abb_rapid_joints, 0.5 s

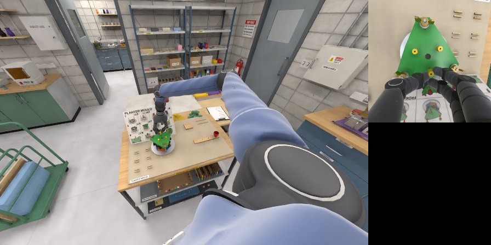R joints 86 52 -102 89 -69 2 63, 807 -403 1020, 3 13 -99, 44 89 13, 1, tips 0 -12 176, 15 16 178, -15 7 177. Torso joints 927. Base. Camera 121 -65 1752, 57 -50 -65, -66 -75 0
MoveAbsJ [85.7,52.4,-102.2,88.9,-68.6,2.1,62.7], vmax, fine, tool0;
g_MoveTo 0.7;
Set_thumb [0.0,-11.6,176.3];
Set_index [15.2,15.7,178.1];
Set_middle [-15.2,7.3,176.8];
Set_torso [927.3];
Set_base [0.0,0.0,0.0];

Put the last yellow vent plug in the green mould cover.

MoveAbsJ [85.3,52.0,-102.5,89.0,-68.3,0.8,63.1], vmax, fine, tool0;
g_MoveTo 0.0;
Set_thumb [0.0,-8.1,175.0];
Set_index [15.2,9.2,176.0];
Set_middle [-15.2,7.7,177.0];
